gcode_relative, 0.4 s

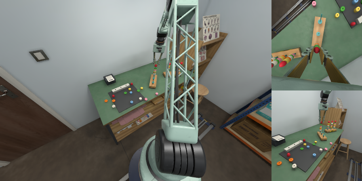R 746 -566 213, 0 0 -100, 71 71 0, 27. Camera 48 167 785, 59 -37 -72, -54 -84 0

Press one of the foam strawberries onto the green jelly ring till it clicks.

G91 G1 X0.2 Y-0.1 Z-5.0 A0.0 B0.0 C0.0 S16.0
